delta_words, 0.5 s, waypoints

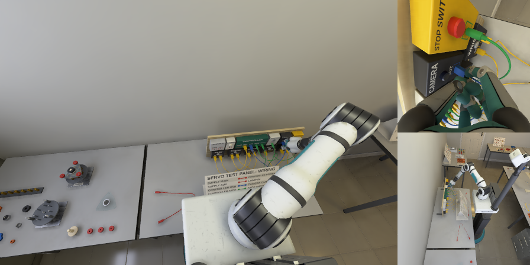R 581 894 561, -6 85 52, -50 42 -75, 21, tips 0 32 88, 12 1 145, -7 -8 126, -3 13 145, 18 4 103. Base. Camera 1875, 0 80 60, 100 0 0

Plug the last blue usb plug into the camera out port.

R down 3 near 1 tipaway 1 open 1t500496512i481502488m494491485r507482488l502502490 B500500500
